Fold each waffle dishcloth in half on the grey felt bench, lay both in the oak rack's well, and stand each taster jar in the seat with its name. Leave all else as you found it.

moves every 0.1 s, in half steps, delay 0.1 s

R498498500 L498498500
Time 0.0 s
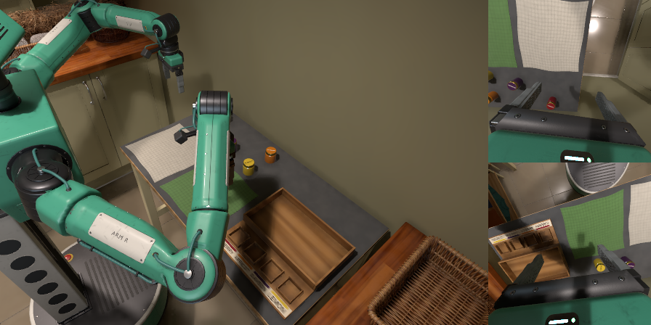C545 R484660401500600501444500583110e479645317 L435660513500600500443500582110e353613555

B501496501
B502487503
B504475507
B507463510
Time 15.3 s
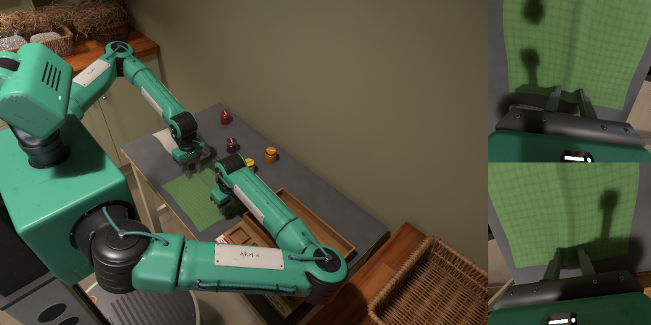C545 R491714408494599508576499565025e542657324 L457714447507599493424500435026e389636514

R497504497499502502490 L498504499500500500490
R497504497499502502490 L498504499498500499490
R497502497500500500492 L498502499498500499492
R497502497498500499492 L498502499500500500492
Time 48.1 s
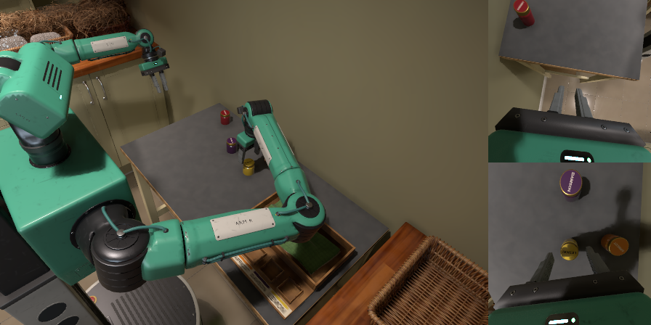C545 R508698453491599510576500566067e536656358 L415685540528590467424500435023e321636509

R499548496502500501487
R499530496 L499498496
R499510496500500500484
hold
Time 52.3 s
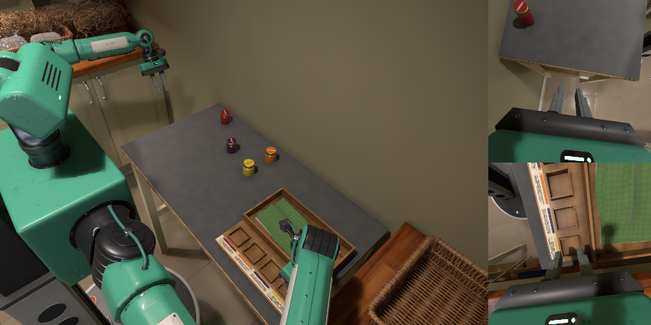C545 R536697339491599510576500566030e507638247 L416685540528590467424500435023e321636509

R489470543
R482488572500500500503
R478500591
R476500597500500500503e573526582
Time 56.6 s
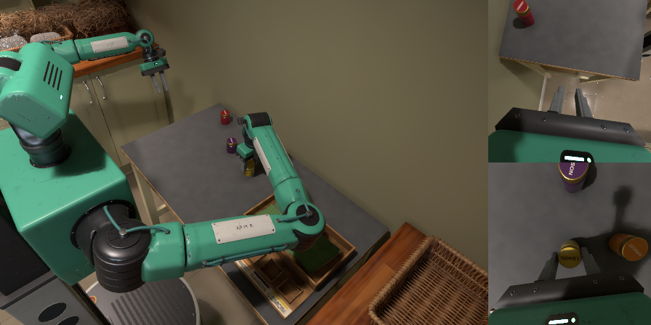C545 R508706452491599511576500565042e537661356 L416685540528590467424500435023e321636509

R499502497
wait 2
R499474497
R501442496
R503414490
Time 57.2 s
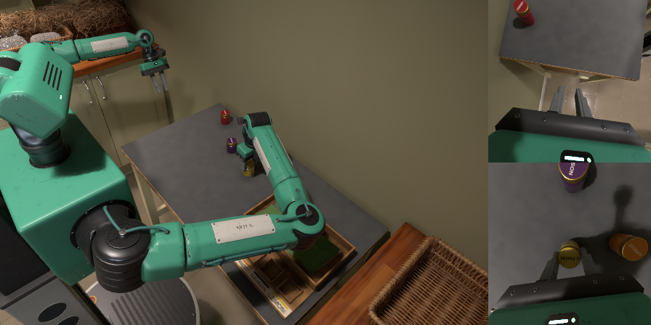C545 R508704452491599510576500565041e537660356 L416685540528590467424500435023e321636509

R505410477
R512434443
R521464412
R527486395
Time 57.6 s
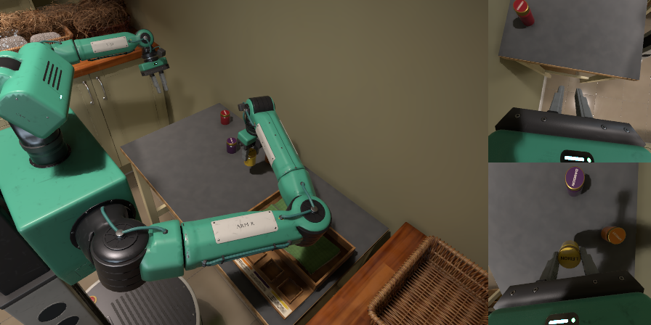C545 R509688446491599510576500565041e539652352 L415685540528590467424500435023e321636509

R526496391
R526498391
R526498391
R527500389
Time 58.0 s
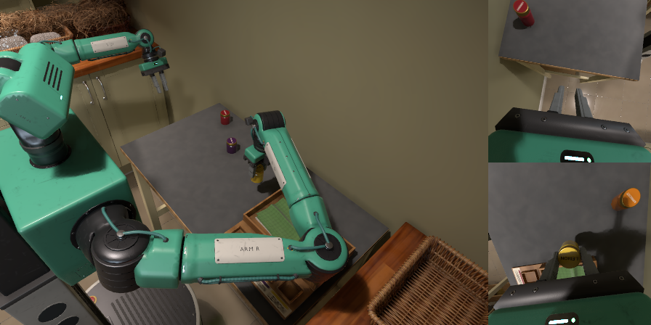C545 R515686424491599511576499565041e543652329 L416685540528590467424500435023e321636509

R527500389
R527498387
R526498391
R526500391
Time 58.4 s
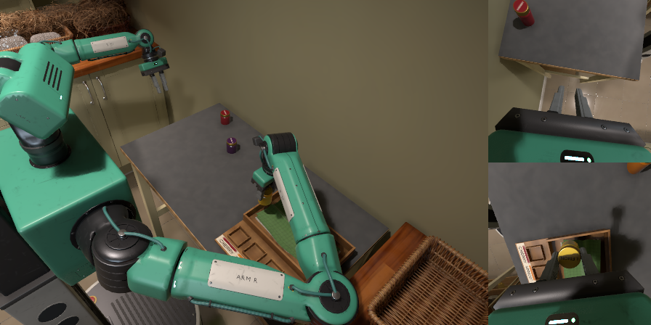C545 R521686400491599511576499565041e541652304 L416685540528590467424500435023e321636509

R526498391e462482387
R526498391e454476385
R524498390
R526498391
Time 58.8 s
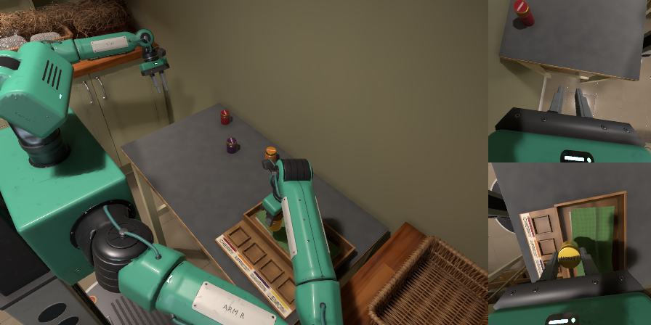C545 R527686377491599511576500566041e533648279 L416685540528590467424500435023e321636509

R525498393
R525498393
R525502395
R519514412
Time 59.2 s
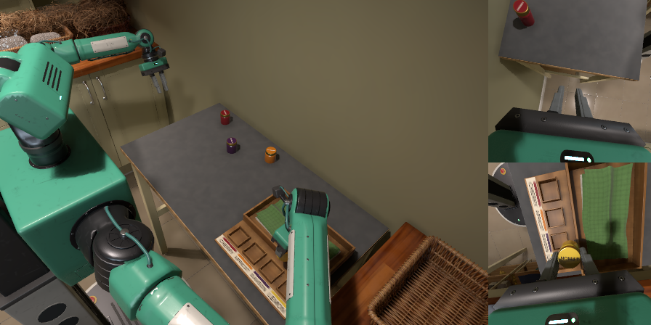C545 R533687353491599511576500566041e518643257 L416685540528590467424500435023e321636509

R515532433
R509544465
R502548486
R499530497
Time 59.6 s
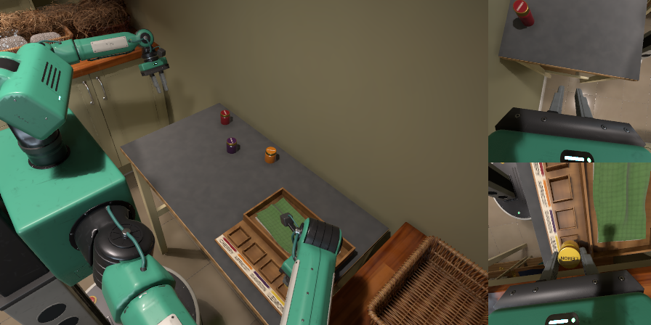C545 R536693339491599511576500566041e507639247 L416685540528590467424500435023e321636509

hold
hold
hold
hold
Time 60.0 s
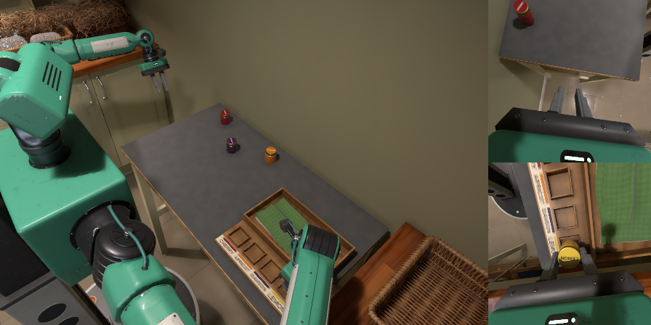C545 R536697339491599510576500566041e507639246 L416685540528590467424500435023e321636509

hold
R497498501
hold
hold
R500498500
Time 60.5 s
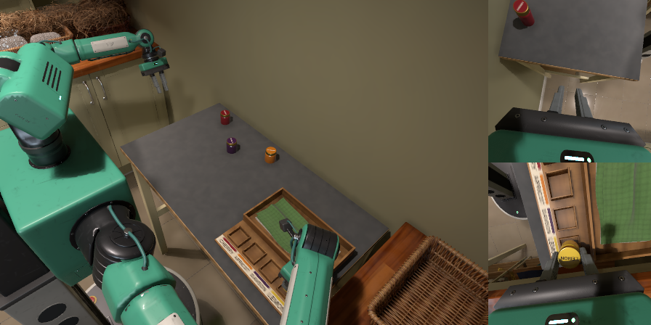C545 R536697339491599510576500565041e507639247 L416685540528590467424500435023e321636509

hold
hold
R501514498
R501528498
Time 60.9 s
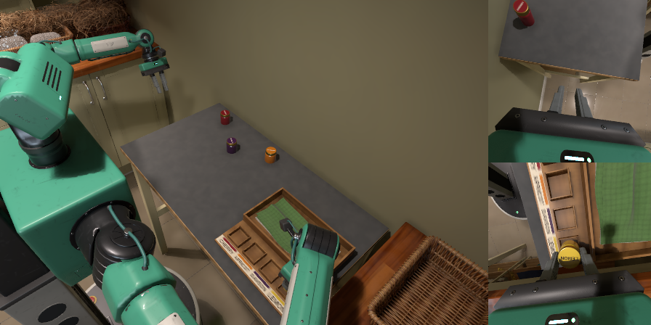C545 R536697339491599510576500566041e508639247 L416685540528590467424500435023e321636509

R501534498
R499528497
R499516497
hold
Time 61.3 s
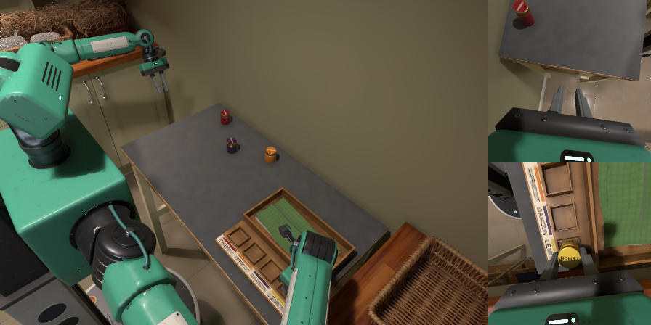C545 R537704339491599510576500566041e508639247 L416685540528590467424500435023e321636509

hold
R500502500
R500506500
hold
hold
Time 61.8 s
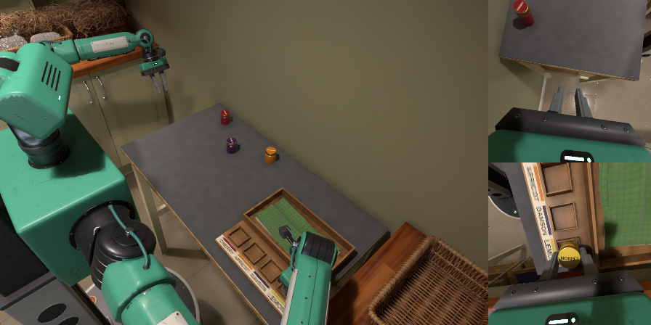C545 R537704339491599510576500566041e508639247 L415685540528590467424500435023e321636509

R498506499500500500514
R498506499500500500512
hold
hold
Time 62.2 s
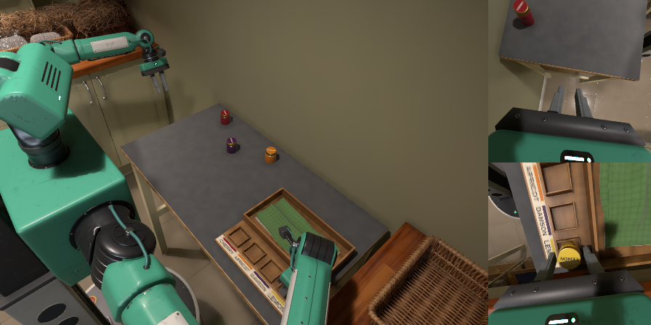C545 R537705339491599510576500566053e508639247 L416685540528590467424500435023e321636509

R499492497
R499470497
R499446502
R499440516502502501500
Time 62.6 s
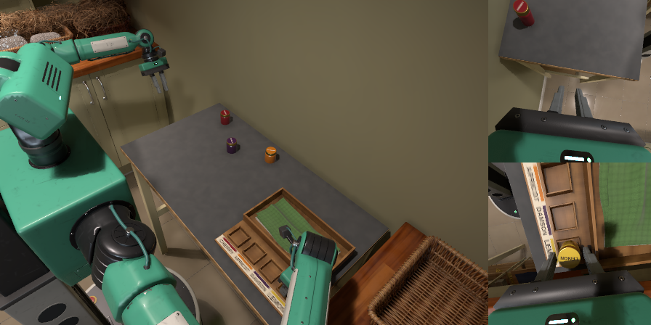C545 R537703339491599510576500566053e508639247 L416685540528590467424500435023e321636509

R497450537502502501504
R495472568502504501500
R495492595503504503500
R495500610505506504500e575530582
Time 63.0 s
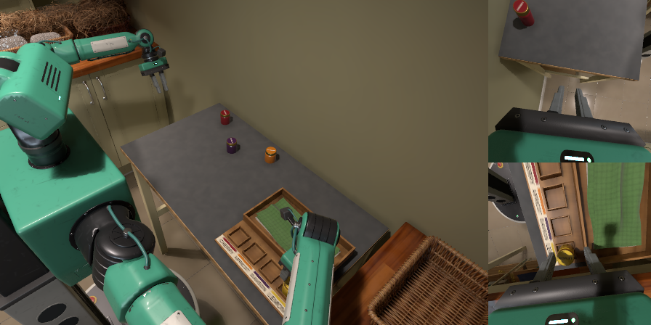C545 R536693347491599512577499564057e514641252 L416685540528590467424500435023e321636509

R493500609506506502500
R493500609506506502500
R493502609505506504500
R492500611506506502500
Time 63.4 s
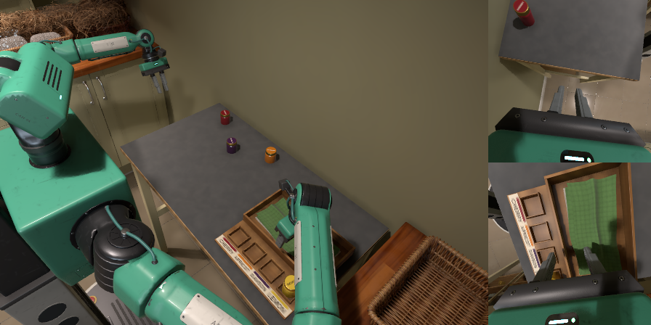C545 R535693371489598515579500561057e528648271 L416685540528590467424500435023e321636509

R492500611504508501504
R493500609506508502500
R493500609506506502500
R493500609506506502500e525508606
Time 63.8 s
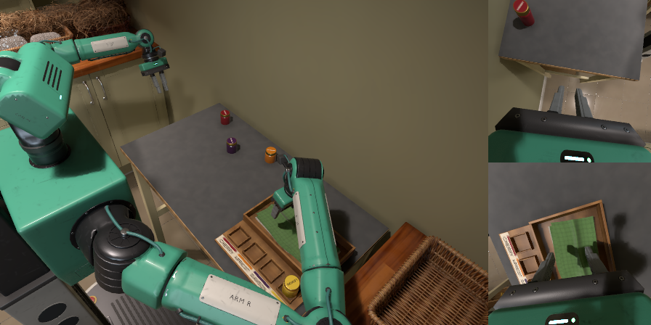C545 R534693396487597519583500556061e538653293 L416685540528590467424500435023e321636509

R493500609506506502500e518508602
R495500610506506502500e512512602
R495500610506506502500e506510607
R495500608506506502500
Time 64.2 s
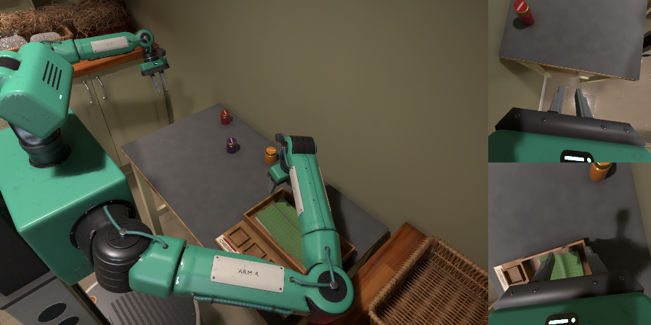C545 R533694420486597522585500553061e542656316 L416685540528590467424500435023e321636509

R495498610506508502504
R495500610506508502500
R495500610506506502500
R495500608506506502500
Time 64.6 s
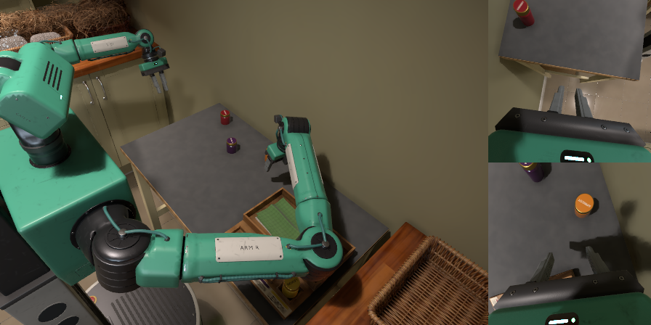C545 R531694445485596526588500548065e542657338 L416685540528590467424500435023e321636509

R497498604506506502500
R497500583506506500500
R497500562504504499500
R501498530502502501503
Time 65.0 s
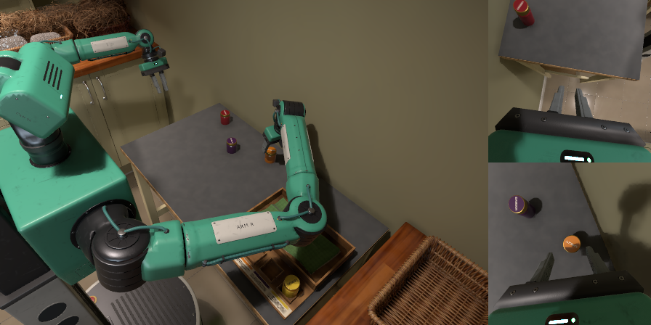C545 R530694468485594530590500544065e535656360 L416686540528590467424500435023e321636509

hold
R501498496503500499496
hold
hold
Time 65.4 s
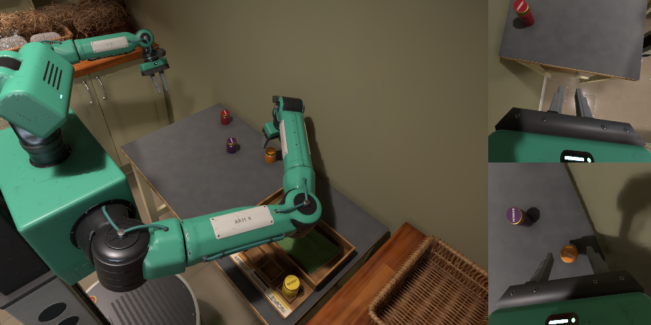C545 R530694471485594530590500544064e535656361 L416685540528590467424500435023e321636509

hold
hold
hold
R500498494
hold
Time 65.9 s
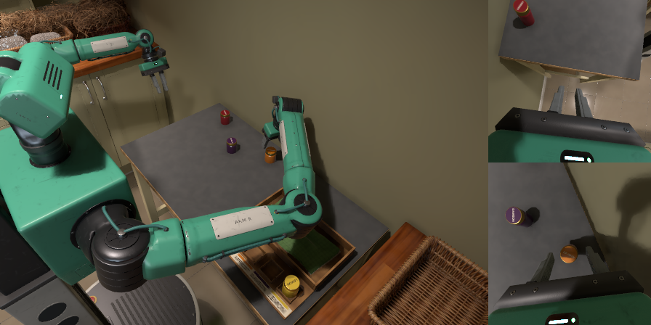C545 R530694471485594531590500544064e535656361 L415685540528590467424500435023e321636509

hold
hold
R497522495500500500503
R494546492500500500494
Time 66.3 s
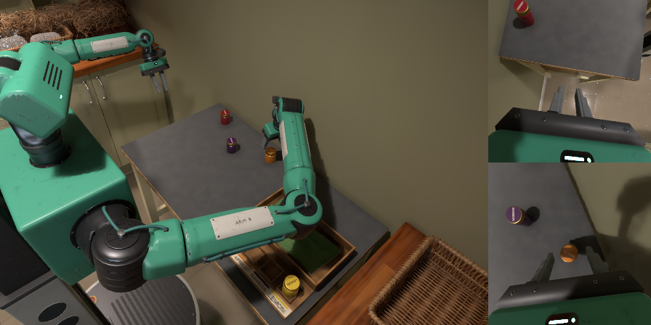C545 R530694471485594531590500544064e535656361 L416685540528590467424500435023e321636509

R494556492
R499546496502500501488
R499528497
R501510498500502500484
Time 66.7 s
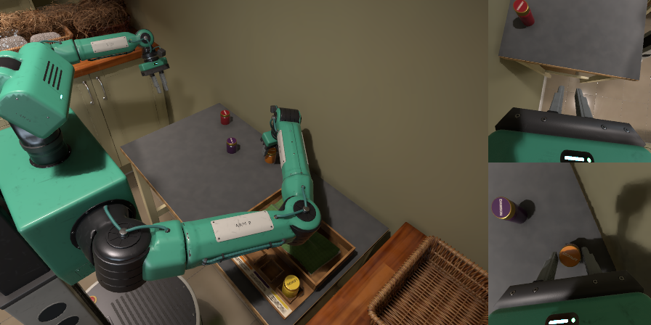C545 R529705470485594531590500544046e535662360 L416685540528590467424500435023e321636509

hold
R499502496500500500500
hold
hold
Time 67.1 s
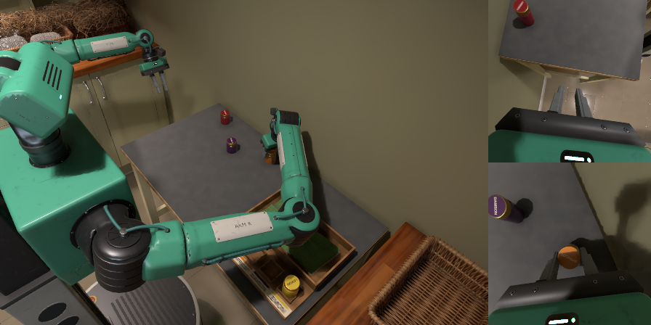C545 R529706470485594531590500543041e535662360 L415685540528590467424500435023e321636509

R501474498
R501442496
R499414489
R495410475500498500500
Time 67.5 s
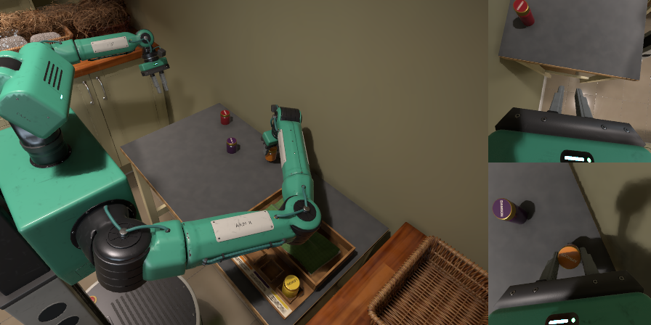C545 R530700470485594531590500544041e535660360 L416685540528590467424500435023e321636509

R490432445500496500500
R485464414500494500500
R485488395500492500500
R483496388499492502500
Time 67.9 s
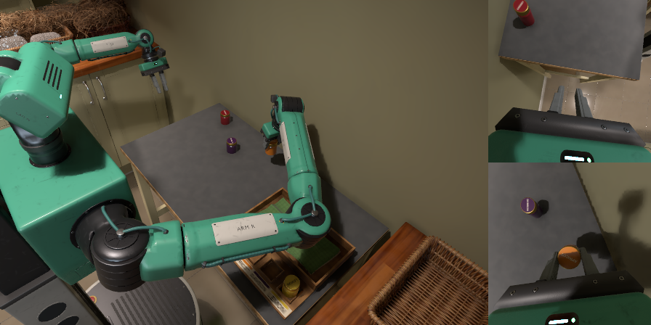C545 R528687459485594530589499546041e539654350 L415685540528590467424500435023e321636509

R481498387499492502500
R481498387499490502500
R481500387499490502500
R480500385499492502500
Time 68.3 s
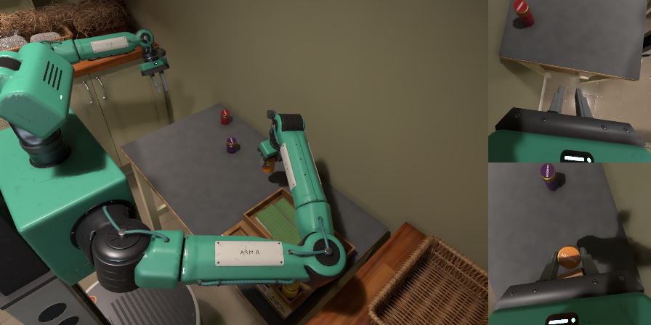C545 R524686436483594530586499551041e543656329 L416685540528590467424500435023e321636509

R480500385499492502500
R481498387497492501500
R481498387497492501500
R481498387499490502500
